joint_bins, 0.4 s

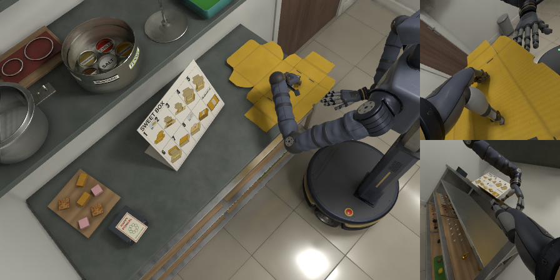R joints 34 44 -122 108 96 57 -56, 265 -48 741, 42 47 -78, 55 55 63, 26, tips 55 104 75, 26 141 101, 5 150 106, -18 145 97, -39 120 88. L joints 40 26 -52 89 77 -73 -55, 474 39 835, 0 -2 -100, 13 99 -2, 96, tips 15 13 123, 21 -105 124, 4 -106 125, -13 -107 122, -28 -105 102. Torso joints 729. Base. Camera 44 1030 2392, 34 -31 -89, -79 -61 -9

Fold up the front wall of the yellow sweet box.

141 139 124 150 144 115 126 71 128 128 128 128 128 128 128 128 128 128 128 128 128 128 128 128 128 128 128 127 128 129 255 128 128 128 128 128 128 128 127 128 128 128 128 128 128 128 127 128 128 128
